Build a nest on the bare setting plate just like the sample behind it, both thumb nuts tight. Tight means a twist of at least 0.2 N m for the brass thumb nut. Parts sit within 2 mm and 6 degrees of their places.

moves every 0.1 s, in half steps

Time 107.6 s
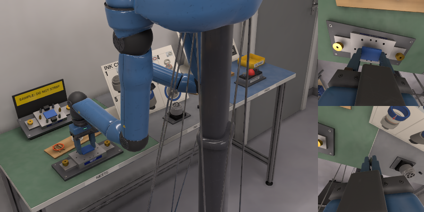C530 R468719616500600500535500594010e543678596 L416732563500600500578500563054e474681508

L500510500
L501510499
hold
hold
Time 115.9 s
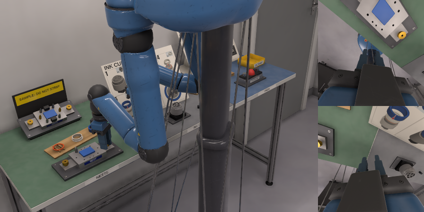C530 R468719617500600500536500593024e543678596 L440719549500600500536500593023e490681491

hold
hold
B498495497
B496486492
B493476487
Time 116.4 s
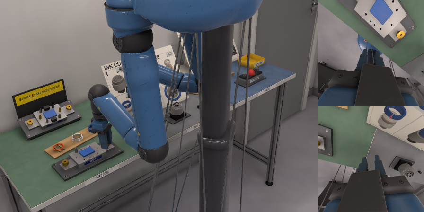C530 R469719618500600501537499593024e546678598 L441719551501600501537499593023e491681493

L506498508 B490469483
B487463480
B487460478
B487460478
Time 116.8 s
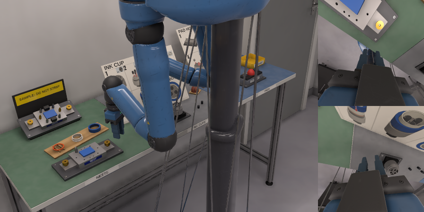C530 R486719635500600500542500591024e559678609 L453719570500600500542500591023e499681507

B488463479
B489468482
B492475486
B495484490
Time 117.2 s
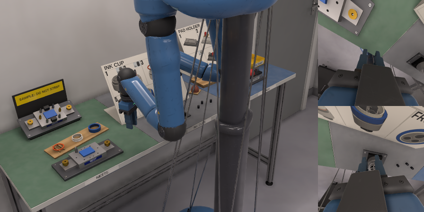C530 R501719648500600500547500588024e572678618 L464719585500600500547500588023e506681520

B498493495
B499496497
B500492496
B499485492
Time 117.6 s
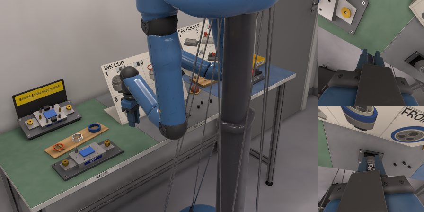C530 R503719651500600501549499587024e575678620 L466719588500600501549499587023e508681523

B499479489
B499472485
B498467482
B497462479
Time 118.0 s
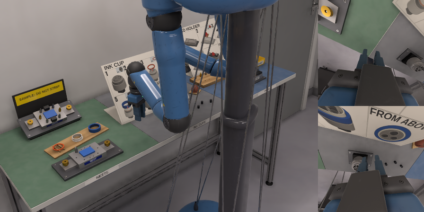C530 R513719663500600501552499585024e583678628 L473719602500600500552500585023e512680535

B498458477
B498455475
B497452473
B496449471
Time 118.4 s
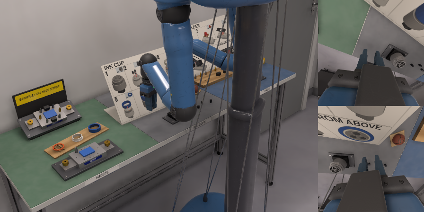C530 R531719681500600501559499581024e599678642 L486719624501600500559499581023e520681554

B496447471
B497446470
B497446470
B496447470
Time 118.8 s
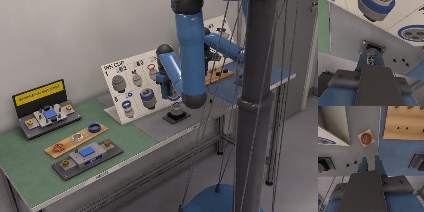C530 R552719700500600500565500576024e618678656 L503719646500600500565500576023e531681576

B496449472
B497451473
B498454474
B498457476
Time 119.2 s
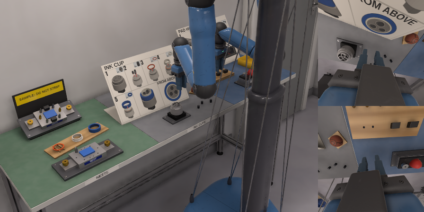C530 R578719719500600500572500569024e637678668 L524719670500600500572500569023e544681595

B498461479
B498466481
B498472484
B499477487
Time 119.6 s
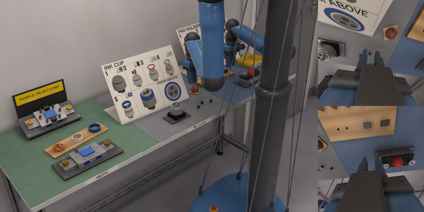C530 R594719729500600500576500565024e651678675 L537719683500600500576500565023e553681608

B499483491
B499490494
hold
hold
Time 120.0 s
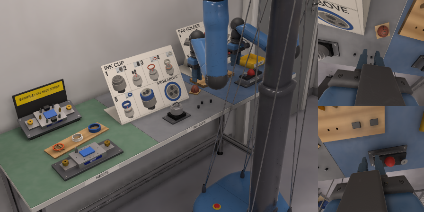C530 R601719733500600500577500563024e655678677 L543719689500600500578500563023e557681612

hold
hold
hold
hold
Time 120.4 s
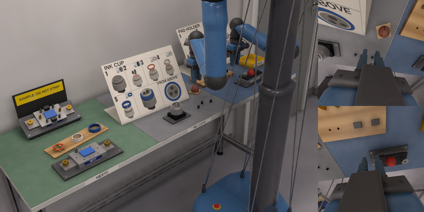C530 R600719732500600501577499563024e655678677 L542719688501600500577499563023e557681612

L515500532
L523500564
L530500583
L534498594500502500500
